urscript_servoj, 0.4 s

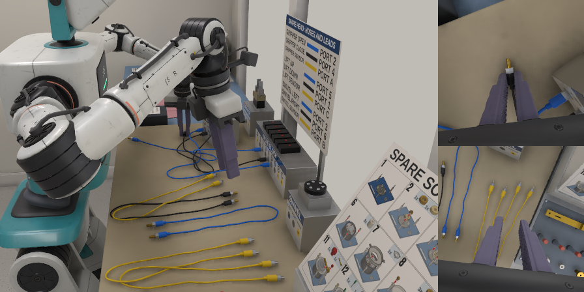R joints 117 74 -88 114 103 -102 27, 405 -349 1102, 19 5 -98, 25 -97 0, 27. L joints 87 76 -102 119 74 -83 125, 373 388 857, 2 16 -99, 98 -19 -1, 12. Torso joints 364. Base. Camera 270 -1066 1497, 14 89 -43, 99 -15 1
servoj([2.0365, 1.3002, -1.5277, 1.9838, 1.7988, -1.7871, 0.4710]) # right
rq_move(201) # right
servoj([1.5243, 1.3242, -1.7842, 2.0833, 1.2982, -1.4500, 2.1790]) # left
rq_move(230) # left
set_torso([0.364])
set_base([0.000, 0.000, 0.0000])

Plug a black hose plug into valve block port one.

servoj([1.6294, 1.2914, -1.6672, 2.1315, 1.4242, -1.6127, 2.1160]) # left
rq_move(254) # left
set_base([0.000, 0.000, 0.0001])
